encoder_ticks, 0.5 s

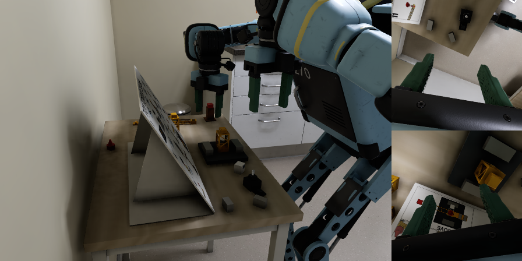R joints 106 29 -82 118 82 -97 52, 407 -81 130, 1 0 -100, -59 81 0, 66. L joints 110 52 -61 133 -78 110 1, 363 223 250, 0 1 -100, -98 -17 0, 66. Torso joints 392. Base. Camera 668 781 456, -23 -89 -40, -97 25 1
3255,2375,1119,3396,2976,944,2644,66,3304,2645,1353,3556,1165,3305,2060,66,392,0,0,2048

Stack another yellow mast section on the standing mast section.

3238,2464,1149,3369,2970,942,3009,66,3304,2645,1353,3556,1166,3305,2061,66,391,0,0,2048
